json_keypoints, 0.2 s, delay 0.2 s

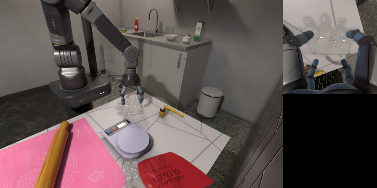R 304 191 59, 0 1 -100, -20 98 1, 115, tips 0 -66 147, 66 0 147, 0 66 147, -66 0 147. Camera 830 -249 482, -61 61 -51, 69 72 2
{"arm": {"points": [303.2, 190.5, 178.7, 317.2, 124.9, 58.3, 290.4, 257.7, 59.1], "thumb": [0.0, -65.6, 147.1], "index": [65.8, -0.3, 146.9], "middle": [-0.1, 65.9, 146.5], "ring": [-66.0, -0.4, 147.0]}}

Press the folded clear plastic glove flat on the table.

{"arm": {"points": [315.6, 184.5, 162.0, 325.7, 124.5, 41.8, 305.0, 245.2, 42.2], "thumb": [0.0, -59.6, 147.1], "index": [59.5, -0.3, 146.9], "middle": [-0.1, 57.8, 146.5], "ring": [-58.3, -0.4, 147.0]}}
